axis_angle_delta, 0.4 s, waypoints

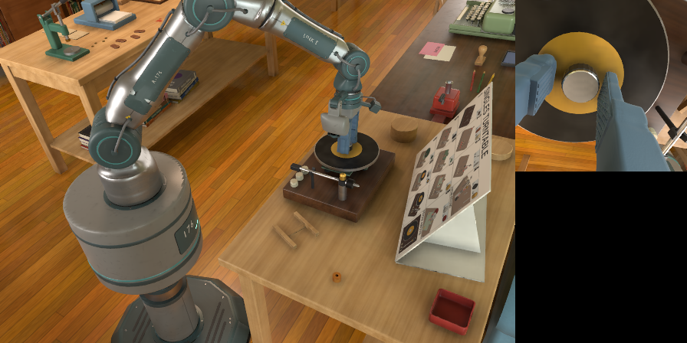R 576 213 106, -4 -12 -99, -26 -96 12, 43. Base. Camera 663 -803 876, -25 73 -63, 97 24 -10

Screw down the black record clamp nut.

position: 1.0 0.2 -0.2; rotation: 0.00 -0.01 1.00 30.9; gripper: 2.7
base: 0.0 0.0 0.0
